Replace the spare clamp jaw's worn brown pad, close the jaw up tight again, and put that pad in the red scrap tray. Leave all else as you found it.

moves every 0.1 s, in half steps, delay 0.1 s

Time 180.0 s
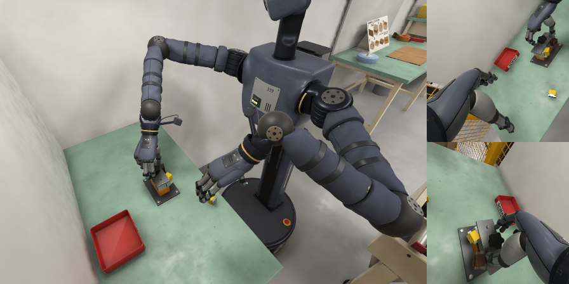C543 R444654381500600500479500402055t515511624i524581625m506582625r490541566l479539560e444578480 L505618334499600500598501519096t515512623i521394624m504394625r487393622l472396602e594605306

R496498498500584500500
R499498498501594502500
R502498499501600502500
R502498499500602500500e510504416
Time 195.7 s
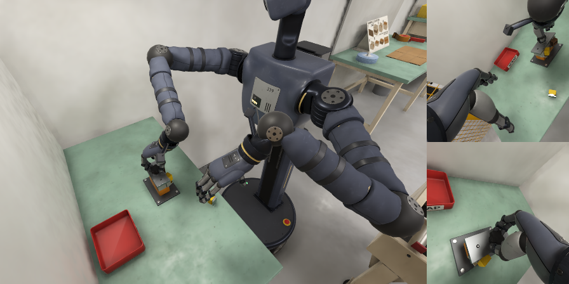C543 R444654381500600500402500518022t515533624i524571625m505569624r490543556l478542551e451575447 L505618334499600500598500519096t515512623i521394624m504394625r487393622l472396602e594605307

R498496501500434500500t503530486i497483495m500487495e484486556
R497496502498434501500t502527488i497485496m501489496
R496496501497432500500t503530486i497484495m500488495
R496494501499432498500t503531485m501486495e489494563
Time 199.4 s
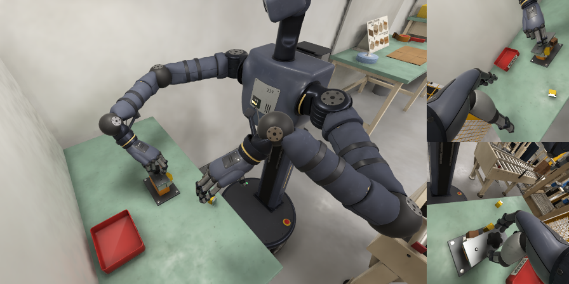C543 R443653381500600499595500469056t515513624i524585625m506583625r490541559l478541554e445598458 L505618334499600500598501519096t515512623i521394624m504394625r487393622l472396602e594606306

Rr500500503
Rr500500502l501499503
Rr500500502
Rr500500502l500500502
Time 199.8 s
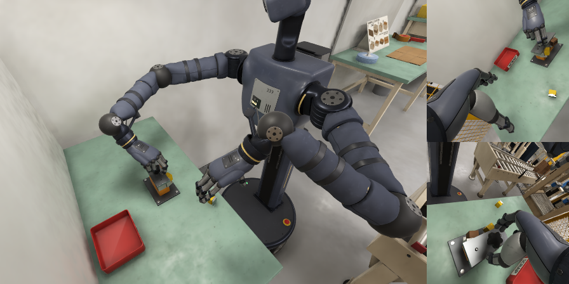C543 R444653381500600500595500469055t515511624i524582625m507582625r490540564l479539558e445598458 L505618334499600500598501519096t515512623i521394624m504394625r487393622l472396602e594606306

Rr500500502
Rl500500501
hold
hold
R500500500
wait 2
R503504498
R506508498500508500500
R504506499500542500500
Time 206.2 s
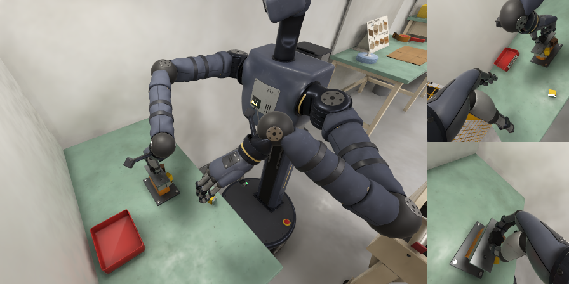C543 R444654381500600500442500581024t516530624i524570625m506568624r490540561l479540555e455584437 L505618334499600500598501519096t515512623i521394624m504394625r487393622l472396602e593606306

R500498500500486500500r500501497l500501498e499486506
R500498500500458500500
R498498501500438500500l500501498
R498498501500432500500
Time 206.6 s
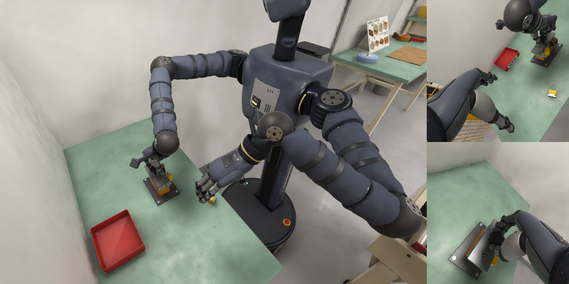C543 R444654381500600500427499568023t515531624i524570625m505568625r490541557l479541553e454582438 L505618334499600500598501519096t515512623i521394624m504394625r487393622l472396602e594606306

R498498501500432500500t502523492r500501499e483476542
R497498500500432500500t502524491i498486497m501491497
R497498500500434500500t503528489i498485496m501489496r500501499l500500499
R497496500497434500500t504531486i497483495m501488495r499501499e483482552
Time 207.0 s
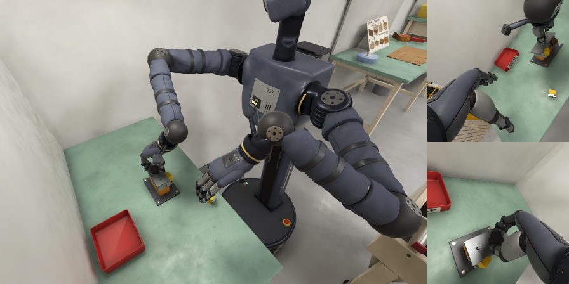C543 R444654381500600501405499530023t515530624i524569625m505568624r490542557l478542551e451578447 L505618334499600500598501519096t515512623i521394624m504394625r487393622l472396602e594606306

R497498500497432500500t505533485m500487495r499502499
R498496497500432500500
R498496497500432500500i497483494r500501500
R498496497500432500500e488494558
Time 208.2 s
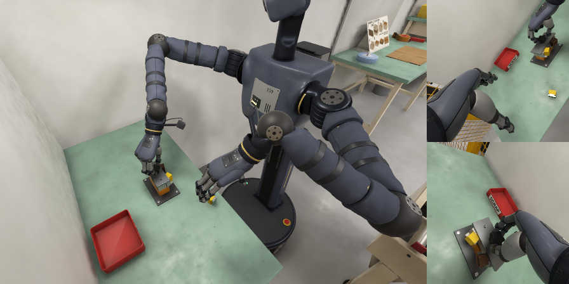C543 R444654382499600501464501407020t514531624i524566624m505567624r490543556l478542551e445575478 L505618334499600500598501519096t515512623i521394624m504394625r487393622l472396602e594606306

R501496492497440500500e489556518
R504496492499438498500e486584515
R502496493499434498500
R504498492499430498500
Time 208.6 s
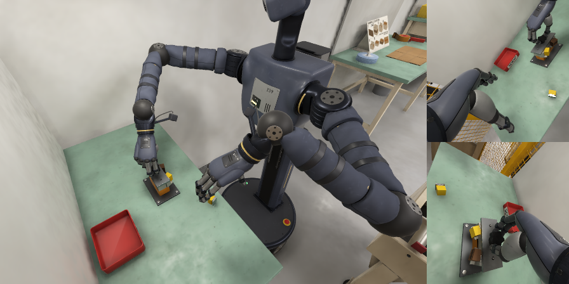C543 R444654382499600500515501401020t514531624i524566624m505566624r490543556l478542551e443585482 L504618334499600500598501519096t515512623i521394624m504394625r487393622l472396602e594606306

R504498492499430498500
R504496492500432497500 L502500499
R507496492500432497500e503524446
R507496492500432497500
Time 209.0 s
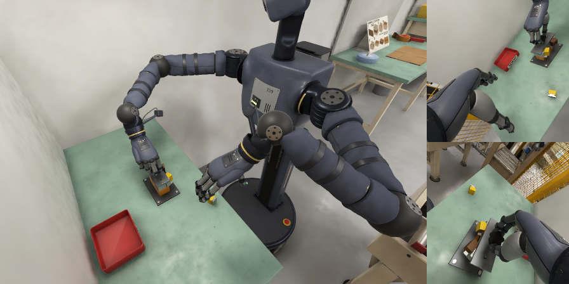C543 R443654382499600500556501417020t515531624i524566624m505566624r490543556l478542551e442595477 L505618334499600500598501519096t515512623i521394624m504394625r487393622l472396602e594606306

R509496491500432497500
R510496493500430497500e513506426 L503500498
R511494495500438497500
R509494496502464499500m501490496
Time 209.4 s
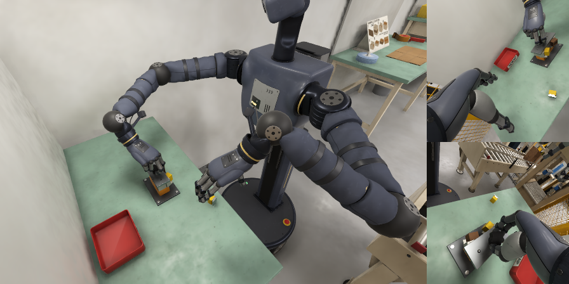C543 R443654382499600499591500459020t516531624i524566624m505566624r490543556l478542551e444598464 L504618334500600500598500519096t515512623i521394624m504394625r487393622l472396602e593606306

hold
hold
hold
R510496497500500497500t501522492i498491498m501494498
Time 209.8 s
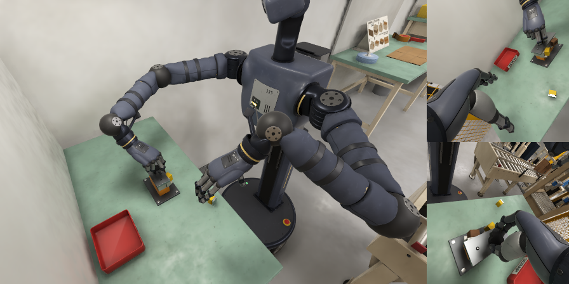C543 R443654382499600500595501468020t516531624i524566624m505566624r490543556l478542551e445598459 L504618334500600500598500519096t515512623i521394624m504394625r487393622l472396602e593607306

Rt500505499i499498500m500498500
Rt500499500i500501500m500501500
R510496497t500498500i500503500m500503500
Rt500498500i500504500m500504500
Rt500495499i500506500m500507500r500499501l500500501
Rt499485499i500514500m501515500r500498503l500499504
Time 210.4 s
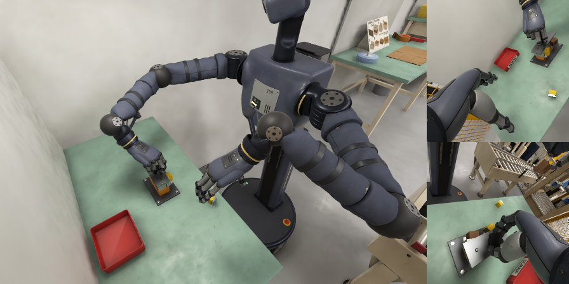C543 R444654381499600500595501468027t516526624i525568625m505567624r490543556l478542551e445598458 L504618334499600500598500519096t515512623i521394624m504394625r487393622l472396602e593607306

Rt499484499m501512501r500497505l501497504
Rt499488500i499507501r500498506l501499504
R500500500t500497501m501502501
Rl500500502
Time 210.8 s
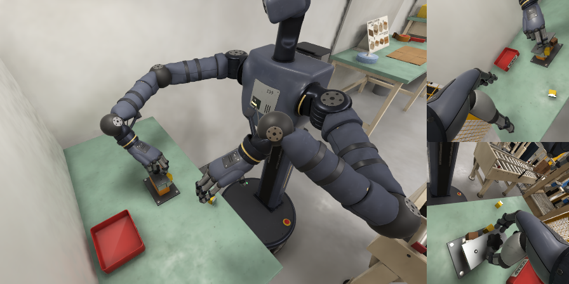C543 R445653381500600500595500468057t515510624i524582625m505581625r490540561l478539555e445598458 L505618334499600500598501519096t515512623i521394624m504394625r487393622l472396602e593607306

Rt500502500r500500502l500500502
Rt500502500r500500502
Rr500500502l500500502
Rr500500502
hold
R498502501l501499501
R498504501500512500500
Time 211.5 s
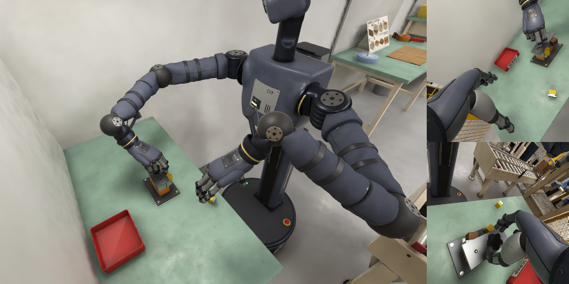C543 R444653381500600500595500468055t515512624i524582626m506582626r490540566l478540559e445598458 L505618334499600500598501519096t515512623i521394624m504394625r487393622l472396602e593607306

R498504501500550500500
R498502501500584500500e484486586
R500498503498600501500
R501496502498600501500
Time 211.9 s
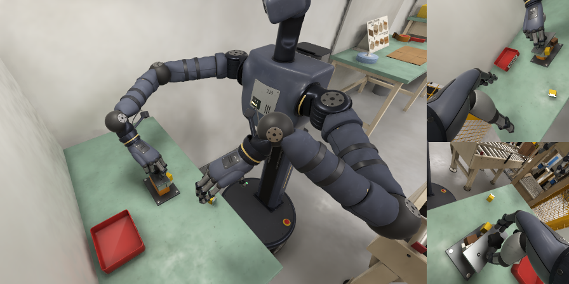C543 R444654381500600501579501439055t515512625i524582626m506582626r490540566l479539559e443597468 L504618334499600500598500519096t515512623i521394624m504394625r487393622l472396602e593607306

R503498500497588500500e498456558
R502498499497578500500
R502498499497570500500e506436518
R502500499499564498500
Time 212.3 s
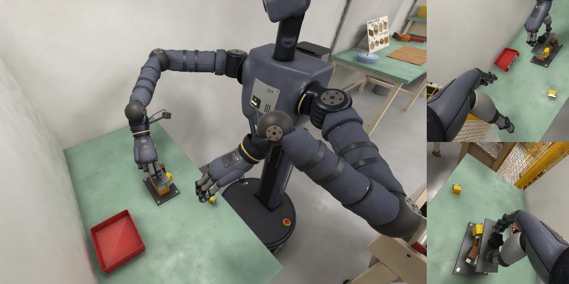C543 R444654381499600500525500403055t515512625i524582626m506582626r490540566l479539559e442588481 L505618334499600500598501519096t515512623i521394624m504394625r487393622l472396602e593606306

R500498500499560498500
R500500500500558500500e511446482
R501500502500560500500
R500498500500564500500
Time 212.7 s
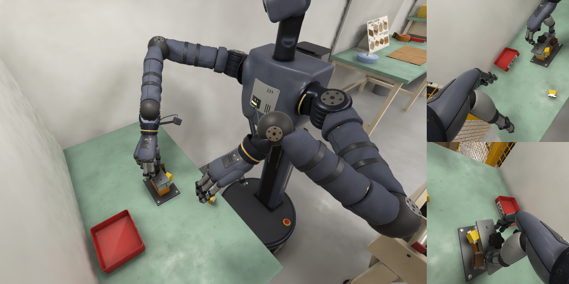C543 R444654381500600500481500402055t515512625i524581626m506582626r490540566l479539559e444576480 L505618334499600500598500519096t515512623i521394624m504394625r487393622l472396602e593606306

R499498498500566500500
R499500498500576500500e502498459
R500500500500592500500
R502498499500600500500e512496422
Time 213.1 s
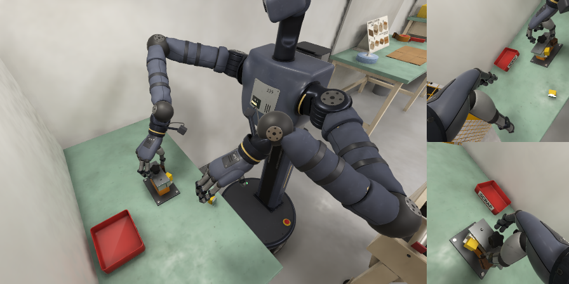C543 R444654381500600500436500423055t515512625i524581626m506582626r490540566l479539559e445574474 L504618334499600500598501519096t515512623i521394624m504394625r487393622l472396602e593606306

R502500499500602500500
R502500499500604500500e523504409
R500500500502604499500
R500500500502602499500
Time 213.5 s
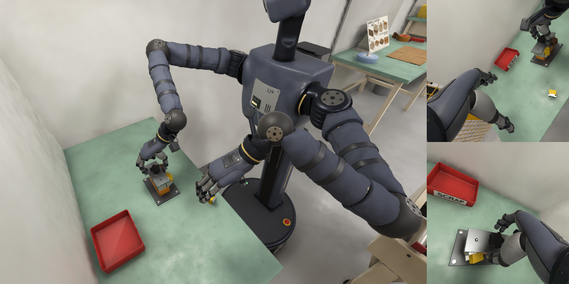C543 R443654381500600499401500487055t515512625i524582626m506582626r490540566l479539559e448574457 L505618334499600500598501519096t515512623i521394624m504394625r487393622l472396602e593606306

R501502502502602499500e526524424
R501502502502604499500
R502500499502602499500
R502500499502572499500
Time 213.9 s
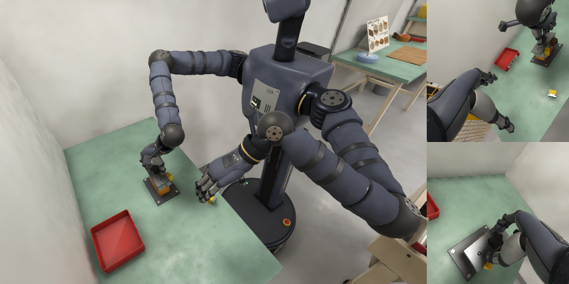C543 R443654382499600499419500559055t515512625i524582626m506582626r490540566l479539559e453579442 L505618334499600500598501519096t515512623i521394624m504394625r487393622l472396602e593606306

R502500499502530499500
R501500502500506500500
R501500502
hold
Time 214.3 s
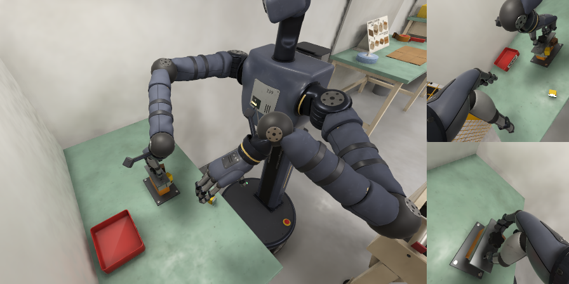C543 R443654381500600500442500581055t515512625i524581626m506582626r490540566l479539559e455583437 L505618334499600500598501519096t515512623i521394624m504394625r487393622l472396602e593606306

hold
Rt500502500i500498500m500498500 L500500500
Rt500505500i500495500m500495500
Rm500495500
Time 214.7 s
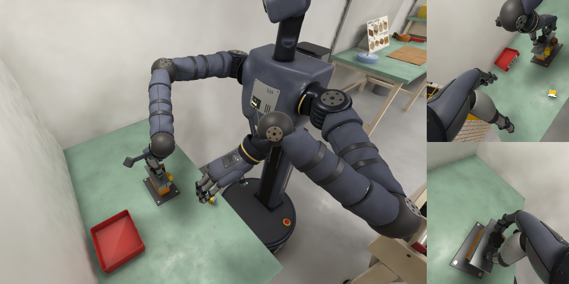C543 R443654381500600500442500581054t515512625i524581626m506582626r490540566l479539559e455583437 L505618334499600500598501519096t515512623i521394624m504394625r487393622l472396602e593606306

Rt500504500i500495500m500494500
Rt500504500i500494500m500494500
Rt500504500i500494500m500494500
Rt500504500i500494500m500494500
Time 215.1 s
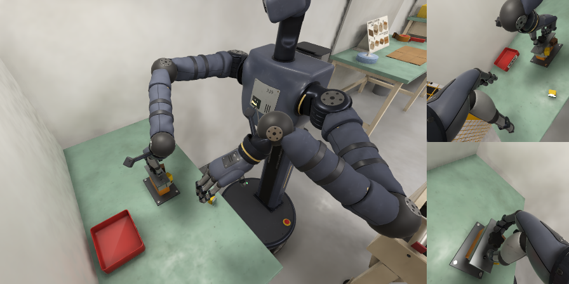C543 R443654381500600500442500581044t515517625i524576626m506576626r490540566l479539559e455583437 L505618334499600500598501519096t515512623i521394624m504394625r487393622l472396602e593606306

Rt500504500i500494500m500494500
Rt500505500i500493500m500500499
Rt500505500i500499499m500501499
Rt500505500i500500499
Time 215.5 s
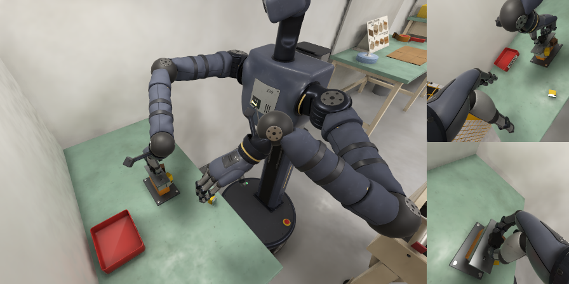C543 R443654382500600500442500581033t515522625i524569626m506570626r490540566l479539559e455583437 L505618334499600500598501519096t515512623i521394624m504394625r487393622l472396602e593606306

Rt500505500 L502500499
Rt500505500
Rt500501500
Rt500508498i499495499m500496499r500500499l500501499
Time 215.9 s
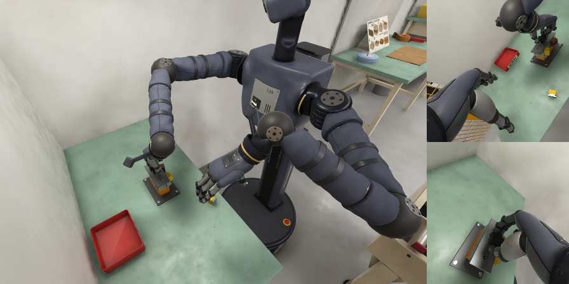C543 R443654381500600500442500581029t516527625i524570625m506572625r490540566l479539559e455583437 L505618334499600500598501519096t515512623i521394624m504394625r487393622l472396602e593606306

Rt501515495i499491498m500492498r500500497l500500498
Rt501520493i498489497m500490497l501500497
Rr500500497l501500497
Rt501518494r500500497
Rt501512497i499493499m500494499r500500497l500500498
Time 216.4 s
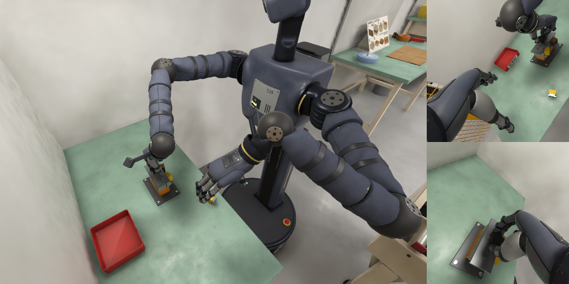C543 R443654381500600500442500581025t515529624i524568625m506570625r490540562l479539556e455583436 L505618334499600500598500519096t515512623i521394624m504394625r487393622l472396602e593606306

Rr500500497l500500498
Rm500494498r500500497l500500498
Ri499493498l500501498
R501498502500492500500
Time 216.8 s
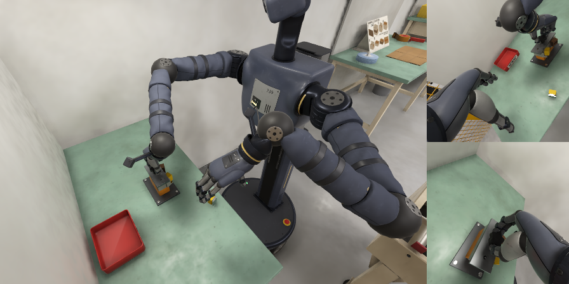C543 R443654381500600500442500581025t516529624i524568625m506570625r490540559l479539553e455583436 L505618334499600500598501519096t515512623i521394624m504394625r487393622l472396602e593606306

R501498502500468500500t501513496r500501498l500501498e493480515
R501498502500444500500
R501498502500434500500
R501498502500432500500t500513496r500501499l500501499
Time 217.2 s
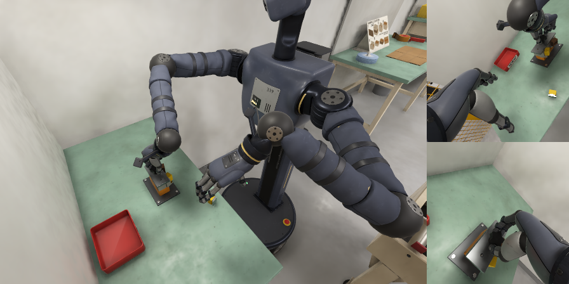C543 R444654381500600500421500562025t516529624i524567625m506570625r490541557l479540551e454580439 L505618334499600500598501519096t515512623i521394624m504394625r487393622l472396602e594606306

R501496502500432500500e484476546
R501496502500432500500t499514496m500494498r499502499
R501496502500432500500t499513497
R500496500500432500500e483484555
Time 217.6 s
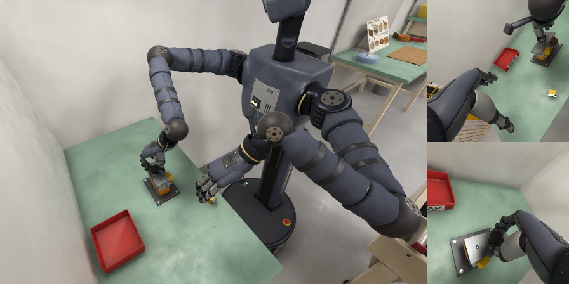C543 R444654381500600500402499522024t516529624i524567625m506570625r490542556l478541551e451576449 L505618334500600500598500519096t515512623i521394624m504394625r487393622l472396602e594606306

R500496500499434498500t500514496i499493498m501493498
R498496501499434498500t500516495i498492498m501492498
R500496500500432500500t501517494e488494561
R499496498498432501500t500513496i499494499m500494498 L500500500
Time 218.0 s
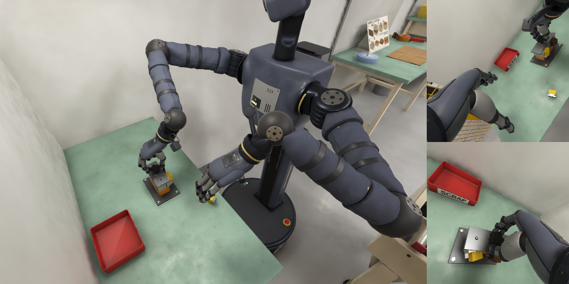C543 R444654381500600500406500466024t515529624i524566625m506570625r490543556l478541551e447574461 L505618334499600500598501519096t515512623i521394624m504394625r487393622l472396602e594606306

R499496498498432501500t500514496
R499496498500432500500t501515496m500494498e493498552
R499494498500432500500t501517495m501493498
R499494498499434498500t502519494i498493498m501492497
